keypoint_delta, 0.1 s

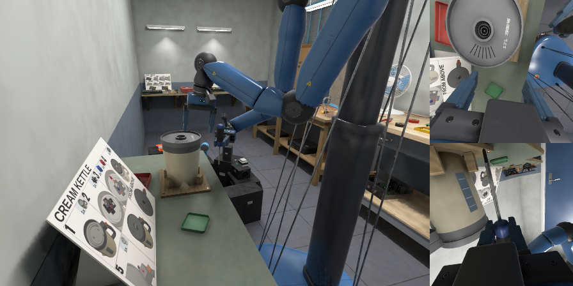R 24 350 941, -29 5 -96, 96 0 -29, 27. L -60 235 796, -14 99 8, 98 12 18, 83. Base. Camera 507, 0 35 94, 100 -1 0

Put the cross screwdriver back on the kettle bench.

R500500500526499492475499507 L496504464496502511495498483 B500500500
